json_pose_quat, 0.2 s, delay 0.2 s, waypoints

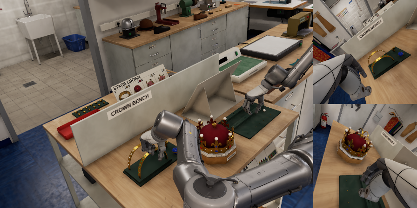R 543 -240 979, 2 2 -100, 62 78 3, 20, tips 16 33 134, 26 69 135, 7 69 135, -11 44 71. L 568 424 1101, 0 0 -100, -100 0 0, 16, tips 15 -28 134, 17 -73 135, 7 -47 80, -11 -44 71. Base. Camera -81 898 1797, 68 -53 -50, -66 -74 -11
{"right": {"position": [0.543, -0.240, 0.979], "rotation": [0.004, 0.328, 0.945, 0.012], "gripper": 0.020, "thumb": [0.016, 0.033, 0.134], "index": [0.026, 0.069, 0.135], "middle": [0.007, 0.069, 0.135], "ring": [-0.011, 0.044, 0.071]}, "left": {"position": [0.568, 0.424, 1.101], "rotation": [0.000, -0.708, 0.706, 0.001], "gripper": 0.016, "thumb": [0.015, -0.028, 0.134], "index": [0.017, -0.073, 0.135], "middle": [0.007, -0.047, 0.080], "ring": [-0.011, -0.044, 0.071]}, "base": [0.000, 0.000, 0.000]}

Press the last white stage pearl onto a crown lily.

{"right": {"position": [0.560, -0.334, 0.949], "rotation": [0.004, 0.229, 0.973, 0.006], "thumb": [0.016, 0.032, 0.135], "ring": [-0.011, 0.044, 0.072]}, "left": {"position": [0.569, 0.424, 1.101], "rotation": [0.001, -0.706, 0.708, 0.001], "index": [0.016, -0.072, 0.135], "ring": [-0.011, -0.044, 0.072]}}
